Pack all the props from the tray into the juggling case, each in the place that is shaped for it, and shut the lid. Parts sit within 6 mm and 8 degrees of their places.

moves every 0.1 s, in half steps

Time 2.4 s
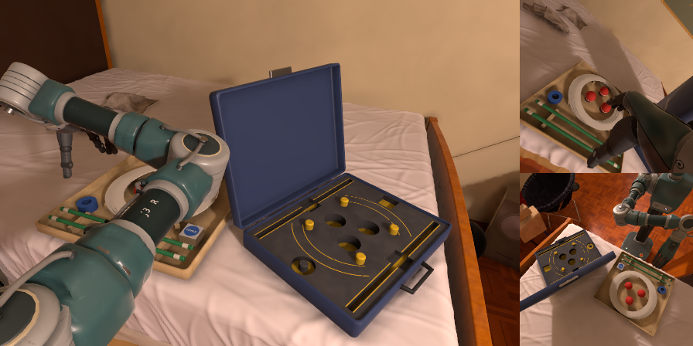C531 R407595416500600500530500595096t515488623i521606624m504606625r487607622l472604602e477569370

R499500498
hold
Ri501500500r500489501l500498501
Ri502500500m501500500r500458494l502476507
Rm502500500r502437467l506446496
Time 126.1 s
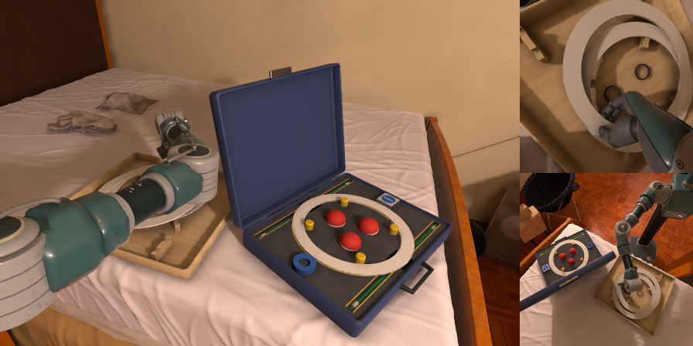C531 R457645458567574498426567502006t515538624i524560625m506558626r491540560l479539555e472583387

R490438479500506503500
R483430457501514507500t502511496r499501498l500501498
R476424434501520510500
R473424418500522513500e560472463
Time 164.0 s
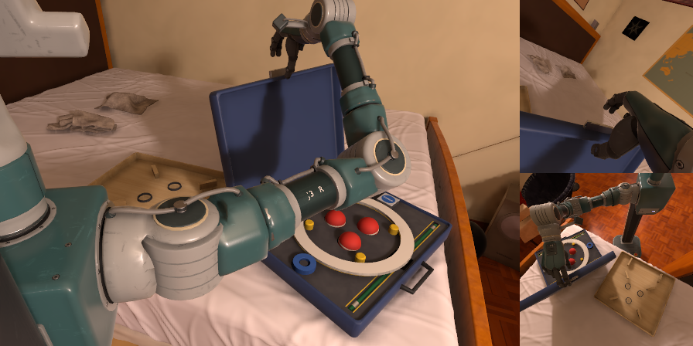C531 R518552473484591539466458584070t515505625i524589625m506589625r490540566l479539560e551568372

hold
hold
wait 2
R499518493
R503538487
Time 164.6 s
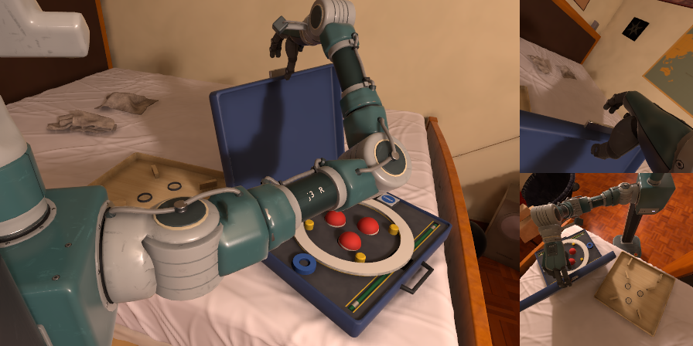C531 R518553473484591539465458584070t515505625i524589625m506589625r490540566l479539560e551569371

R510552481
R518550475
R532524457503500500500
R550494438
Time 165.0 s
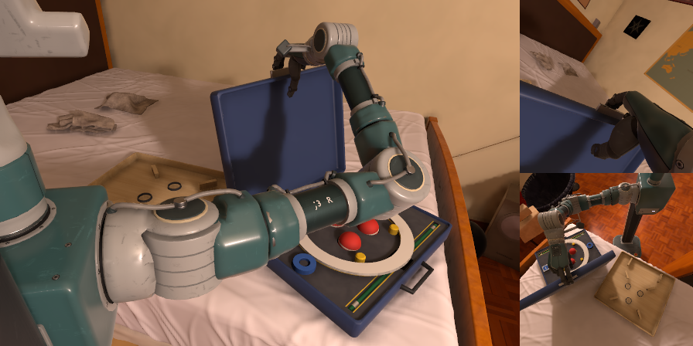C531 R521562469484590540465457583072t515505625i524590625m507592625r490540566l479539560e557571362

R565478425504500502500m499496500
R570482421504500502500
R571488423504500502500i500498500m500495500
R571492423
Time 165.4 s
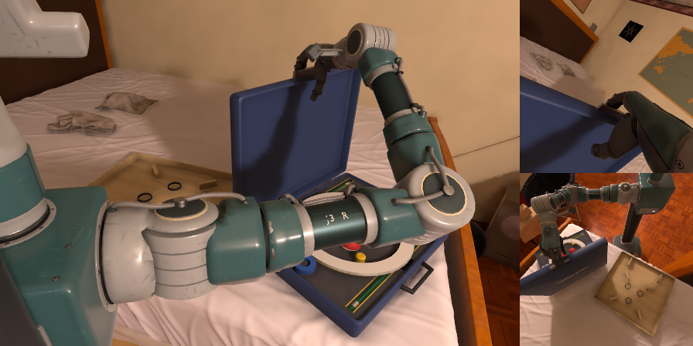C531 R535559453483589543466454582071t515505625i524590625m506592625r490540566l479539560e563568344

R570496421501500502500
R570502421503500503500m499495499e510488409
R572504424504500502500
R576504432504500502500m500496500
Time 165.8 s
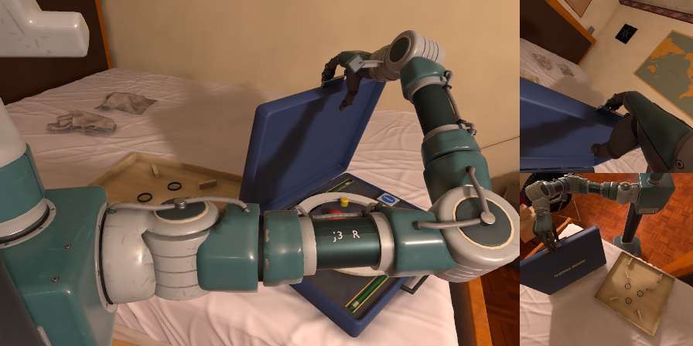C531 R549559438482587545467451581069t515505625i524589625m506588625r490540566l479539560e565565325

R583502441
R588504450503500503500
R583520449504500502500i500501500
R570540444m499500500
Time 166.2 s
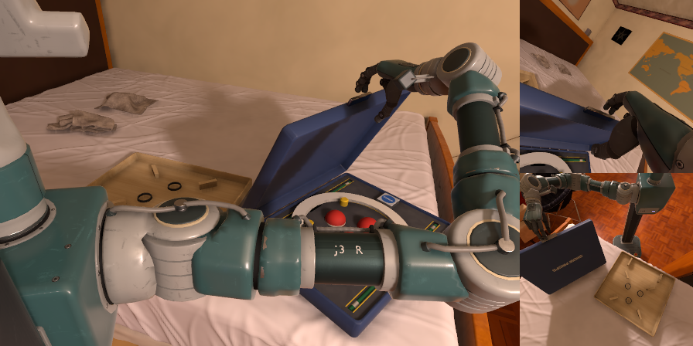C531 R567561427480586547468449579068t515505625i524589625m506587625r490540566l479539560e564566315

R561554439m500502500
R554560439
R551568442m500502500
R546572446
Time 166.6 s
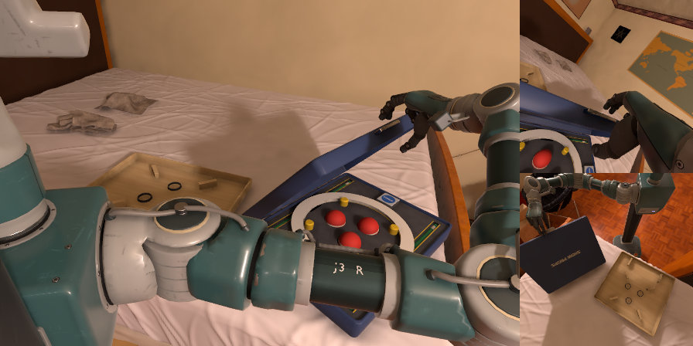C531 R579573415481586548468448579069t515505625i524590625m506588625r490540566l479539560e563570305

R543576451m500501500
R537580456
R533584462
R533586465
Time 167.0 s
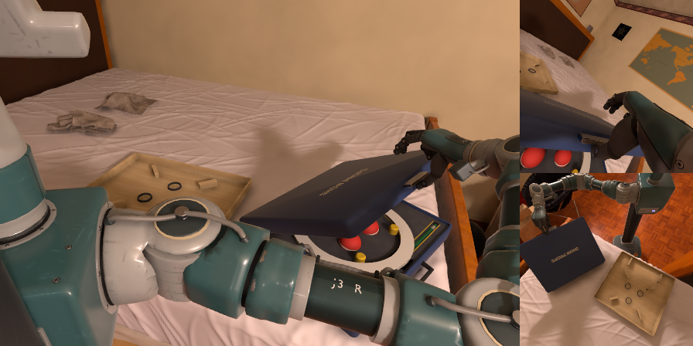C531 R587589405481586548468448579071t515503625i524590625m506589625r490540566l479539560e561576299

R531588469
R528588471t501503500
R525588474e495550507
R520584478
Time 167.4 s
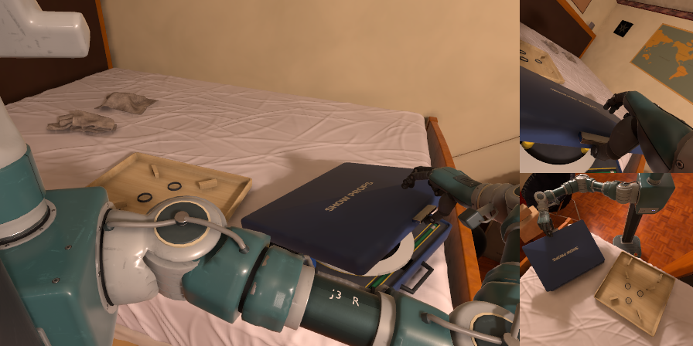C531 R594608399481586548468448579071t515503624i524590625m506589625r490540566l479539560e560584298

R514574483
R508562488t500504500
R505556491
R504554492
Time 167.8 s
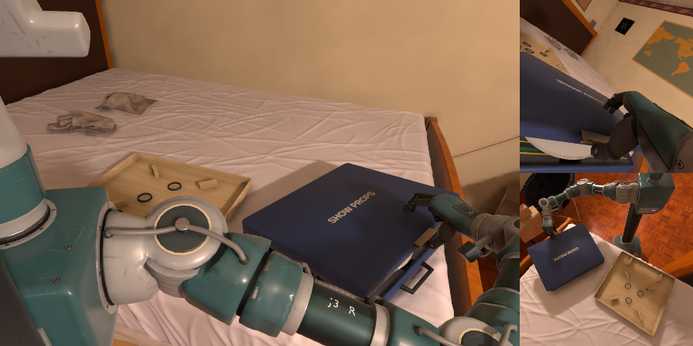C531 R597622396481586548467448579071t515503624i524590625m506589625r490540566l479539560e559590298

R503552495t500504500e497528515
R502546499e495536519
R499538498e496532517
R497528497
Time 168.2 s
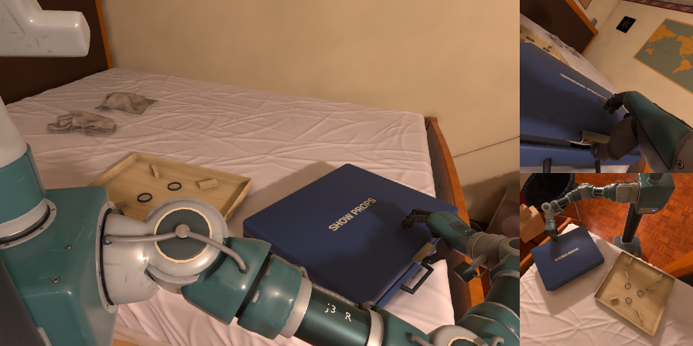C531 R598632395480586548468448579071t515503624i524590625m506589625r490540566l479539560e557596300

R496522498t500505500
R497520500t501505501
R497518500t501506501
R497516500500500500500
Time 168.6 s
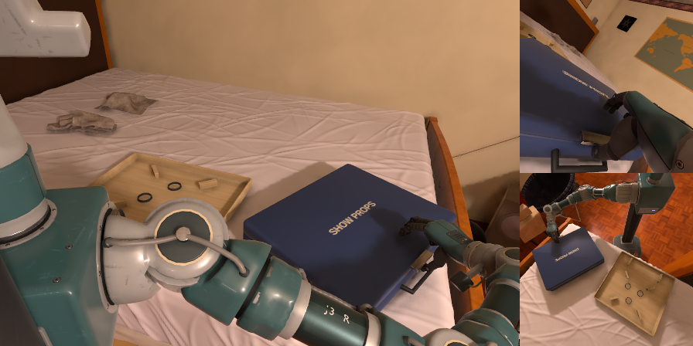C531 R598637394481586548467448579071t514503624i524590625m506589625r490540566l479539560e557599301

hold
R497504500t502505500
Rt501503500
Rt501502500
R499498498t501501500
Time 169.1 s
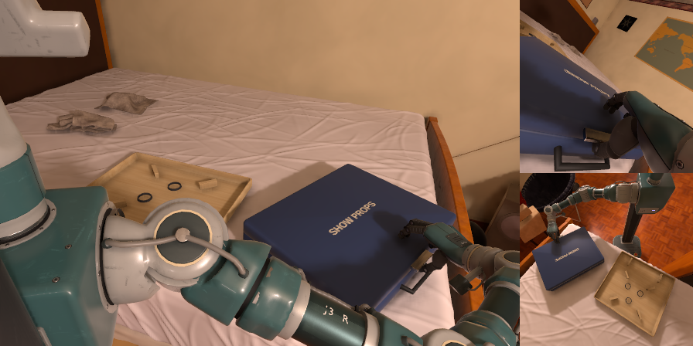C531 R598638394480586548467448579067t515507624i524590625m506589625r490540566l479539560e557599301

R508498491t501500500
R517496480
R521486475t500498500
R519472476t500497500
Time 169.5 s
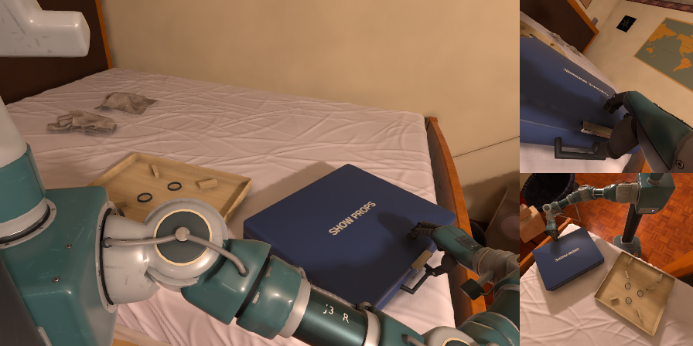C531 R601636390480586548467448579068t516507624i524590625m506589625r490540566l479539560e557599301

R517446480
R516426484t500498500
R511420488
R508426491
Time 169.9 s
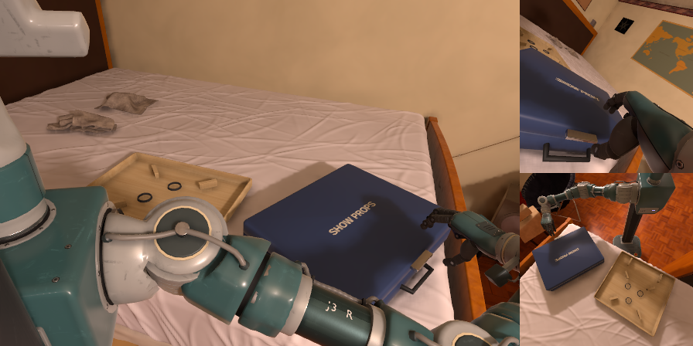C531 R605622387481586548467448579070t515504624i524590625m506589625r490540566l479539560e558593300

R505444493
R502462496
R500482497
hold
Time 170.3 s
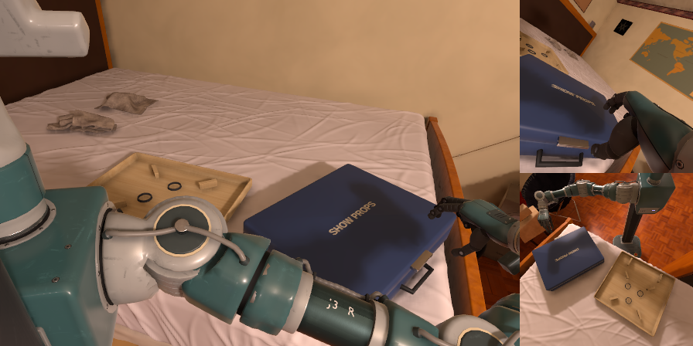C531 R606616386481586548467448579070t515504625i524590625m506589625r490540566l479539560e559590300

R497498500
hold
hold
hold
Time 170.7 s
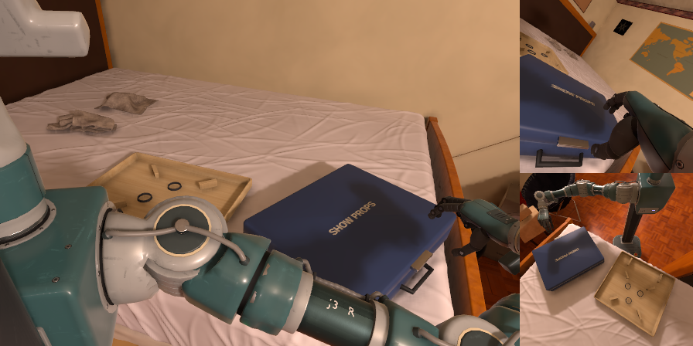C531 R606616386480586548467448579070t515504625i524590625m506589625r490540566l479539560e559590300

R496500501
hold
hold
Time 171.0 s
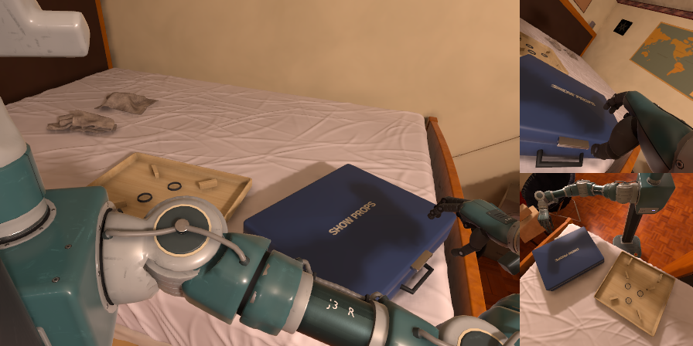C531 R606616386480586548467448579070t515504625i524590625m506589625r490540566l479539560e559590299

hold
hold
hold
hold
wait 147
done
